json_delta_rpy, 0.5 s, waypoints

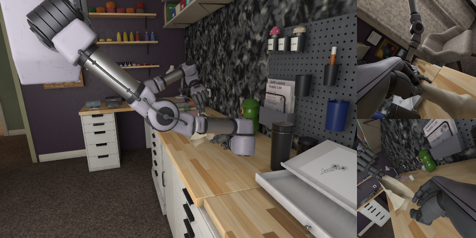R 580 -85 148, -39 85 -35, 91 42 1, 15, tips 15 33 123, 22 63 125, 5 63 124, -11 40 65, -27 37 59. L 587 43 263, 13 -42 -90, 45 83 -33, 0, tips 14 -39 126, 21 -50 126, 5 -48 126, -12 -41 59, -27 -39 53. Base. Camera 76 -855 495, 38 89 -26, 91 -40 -4

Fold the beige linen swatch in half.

{"right": {"position": {"x": 1.7, "y": -5.8, "z": 2.6}, "rotation": {"roll": -1.8, "pitch": -0.5, "yaw": 1.2}, "grip": 0.23, "thumb": {"thumb_x": -0.6, "thumb_y": -4.9, "thumb_z": 1.1}, "index": {"index_x": -0.1, "index_y": 1.9, "index_z": 0.5}, "middle": {"middle_x": 0.0, "middle_y": 2.5, "middle_z": 0.8}, "ring": {"ring_x": -0.1, "ring_y": 0.5, "ring_z": 1.1}, "little": {"little_x": -0.1, "little_y": -0.3, "little_z": 0.5}}, "left": {"position": {"x": -2.8, "y": -9.7, "z": 0.3}, "rotation": {"roll": -0.4, "pitch": -1.1, "yaw": -3.8}, "thumb": {"thumb_x": 1.2, "thumb_y": -11.1, "thumb_z": -3.4}, "index": {"index_x": -0.9, "index_y": 5.9, "index_z": -1.8}, "middle": {"middle_x": 0.0, "middle_y": 4.1, "middle_z": -2.1}, "ring": {"ring_x": 0.1, "ring_y": 0.0, "ring_z": -0.1}, "little": {"little_x": 0.3, "little_y": 0.1, "little_z": 0.5}}}
